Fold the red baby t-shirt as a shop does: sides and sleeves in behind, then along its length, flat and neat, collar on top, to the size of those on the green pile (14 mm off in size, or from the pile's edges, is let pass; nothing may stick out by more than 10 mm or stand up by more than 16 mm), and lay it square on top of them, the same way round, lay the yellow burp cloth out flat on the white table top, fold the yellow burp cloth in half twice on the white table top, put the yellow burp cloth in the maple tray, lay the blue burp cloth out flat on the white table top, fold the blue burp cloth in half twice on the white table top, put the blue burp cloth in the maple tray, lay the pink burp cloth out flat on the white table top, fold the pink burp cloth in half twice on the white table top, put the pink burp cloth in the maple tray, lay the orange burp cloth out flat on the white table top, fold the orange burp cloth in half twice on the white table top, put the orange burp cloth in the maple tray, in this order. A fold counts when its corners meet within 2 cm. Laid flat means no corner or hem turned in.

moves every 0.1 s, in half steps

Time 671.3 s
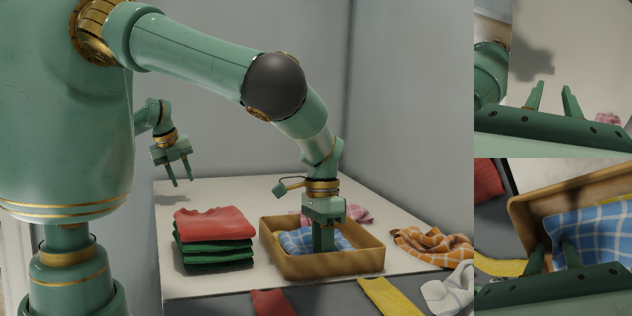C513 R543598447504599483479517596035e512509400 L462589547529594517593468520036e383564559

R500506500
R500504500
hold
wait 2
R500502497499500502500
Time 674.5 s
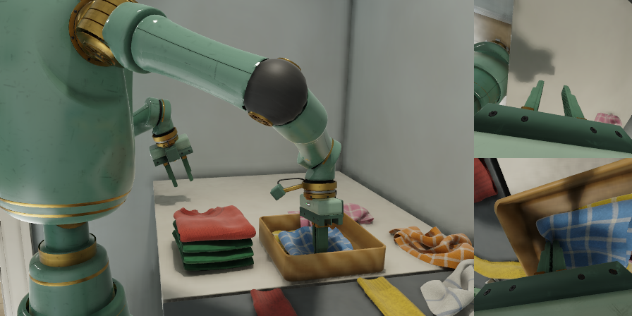C513 R543600450504598482480518596003e513511402 L462589547529594517593468520036e383564559

hold
hold
hold
hold
hold
hold
hold
hold
R499504502
hold
hold
R500502503
hold
R499504502
hold
R499502502
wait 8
R499504502
hold
hold
R499502502
hold
hold
hold
R499504502
hold
R499502502
hold
hold
hold
hold
R499504502
hold
hold
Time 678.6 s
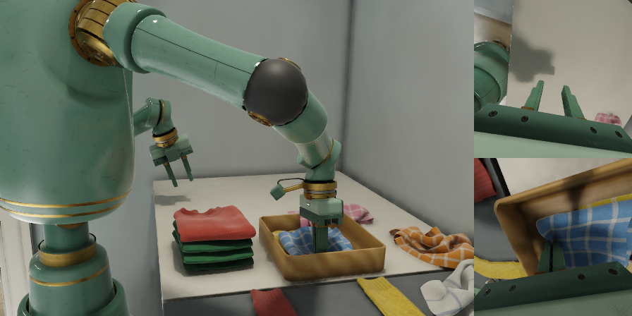C513 R543600450504598482480518596003e513511402 L462589547529594517593468520036e383564559

R499502502
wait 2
R497494503503500503500
R499486504506500502500
R500478503507500501500
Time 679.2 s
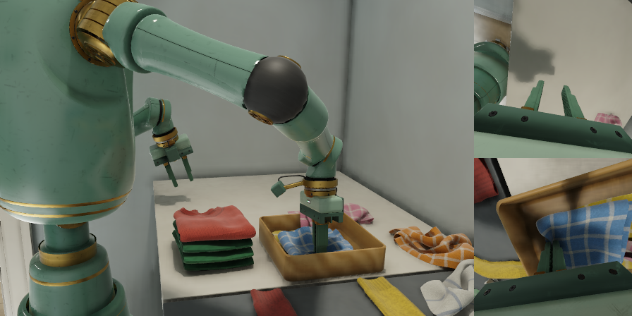C513 R543598450503599485479515597003e513510402 L462589547529594517593468520036e383564559

R500474500507500501500
R499474502507500501500
R499474502507500501500
R499476502507500501500
